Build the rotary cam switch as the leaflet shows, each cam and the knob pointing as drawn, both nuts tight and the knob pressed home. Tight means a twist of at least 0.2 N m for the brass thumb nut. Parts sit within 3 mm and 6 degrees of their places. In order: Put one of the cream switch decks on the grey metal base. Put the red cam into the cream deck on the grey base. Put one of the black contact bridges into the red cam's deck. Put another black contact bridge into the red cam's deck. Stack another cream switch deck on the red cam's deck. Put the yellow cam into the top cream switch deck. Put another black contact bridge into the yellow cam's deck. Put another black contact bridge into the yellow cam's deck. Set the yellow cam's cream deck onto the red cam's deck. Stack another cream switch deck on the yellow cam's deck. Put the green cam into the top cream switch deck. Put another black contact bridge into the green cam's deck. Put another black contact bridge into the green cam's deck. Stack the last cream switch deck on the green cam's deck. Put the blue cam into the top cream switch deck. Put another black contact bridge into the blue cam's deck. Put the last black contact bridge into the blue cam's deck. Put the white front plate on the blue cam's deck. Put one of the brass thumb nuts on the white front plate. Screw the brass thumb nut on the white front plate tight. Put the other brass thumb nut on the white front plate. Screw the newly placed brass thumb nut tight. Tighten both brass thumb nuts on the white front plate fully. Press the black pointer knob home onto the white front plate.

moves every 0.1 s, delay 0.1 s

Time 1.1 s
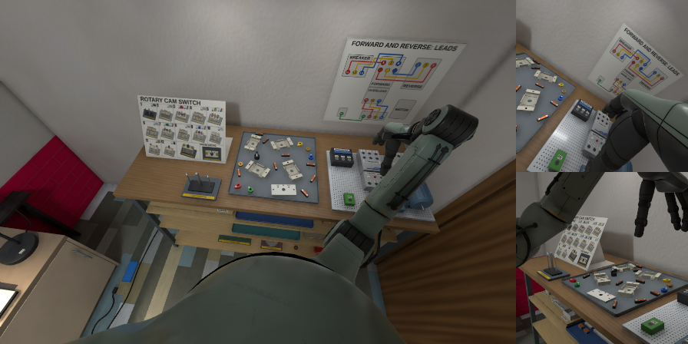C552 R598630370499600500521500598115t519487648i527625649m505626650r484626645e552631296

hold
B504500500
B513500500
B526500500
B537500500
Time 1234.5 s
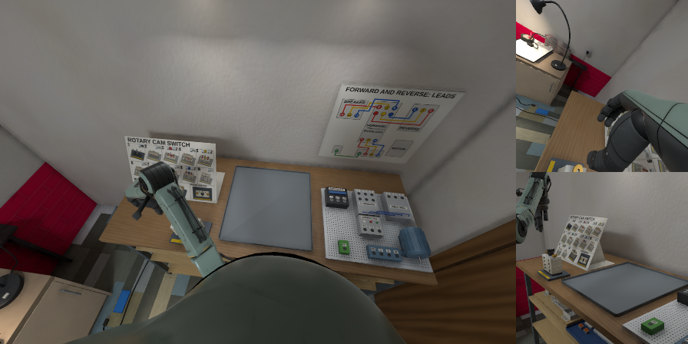C552 R397668343499600499410500543060t519517648i531596650m509596649r487549579e473656276

R493487494500505500500t500496500i500504500m500504500
R496490496500504500500t500494500i500506500m500506500
R498494498t501490500i500509500m500509500
Rt501489500i500511500m500511500
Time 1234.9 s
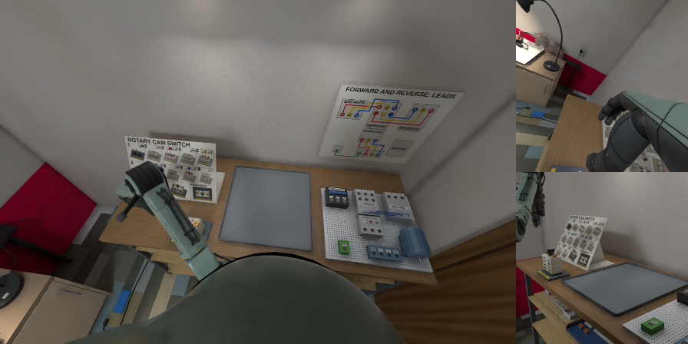C552 R394663340499600499413500550072t519511648i531602650m509602649r487549579e470655276

Rt500488500i499511500m500511500
Rt500488500i499511500m500511500
Rt500489500i499508500m500511500
Rt500490499i500509500m499511500
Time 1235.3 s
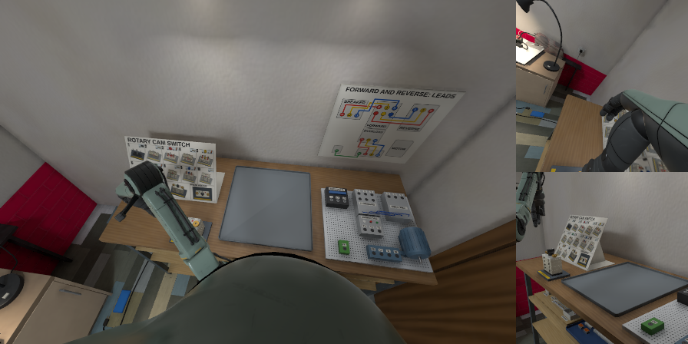C552 R394663340499600499413500550101t519496648i530616650m509616649r487549579e469655276

Rt500493499i500507500m499508500
Ri500505499
Rm500502500
Rt500499500
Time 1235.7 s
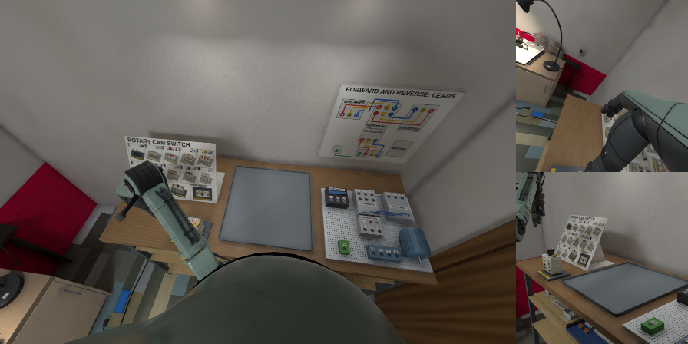C552 R394663340499600499413500550115t519487647i530622650m508625649r487549579e469655276

hold
hold
hold
hold
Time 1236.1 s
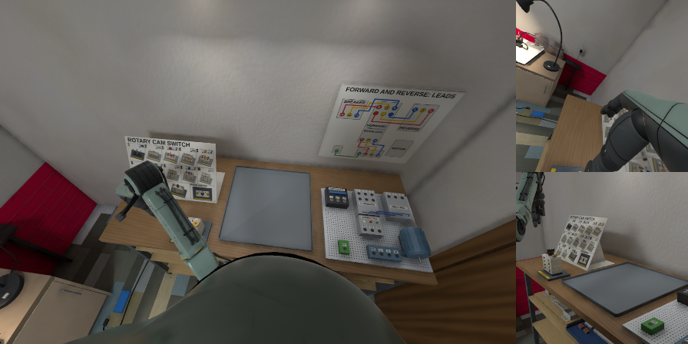C552 R394663340499600499413500550115t519487647i530620651m508626650r487549579e469655276

hold
hold
hold
hold
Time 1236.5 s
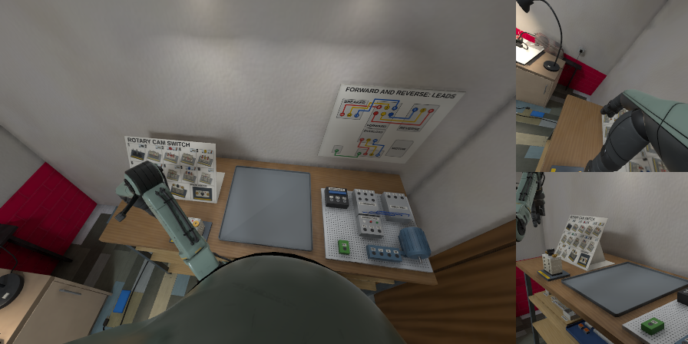C552 R394663340499600499413500550115t519487647i530620651m508626650r487549579e469655276

hold
hold
hold
hold
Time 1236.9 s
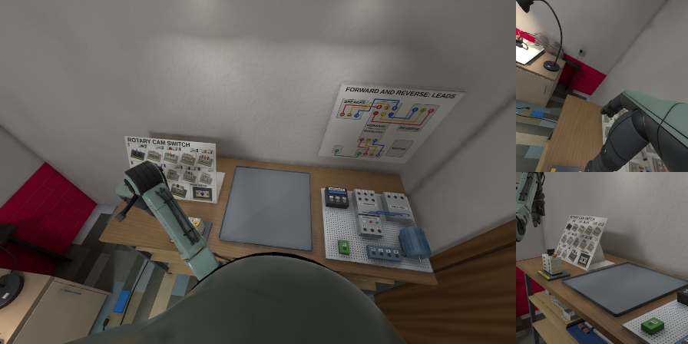C552 R394663340499600499413500550115t519487647i530620651m508626650r487549579e469655276

done
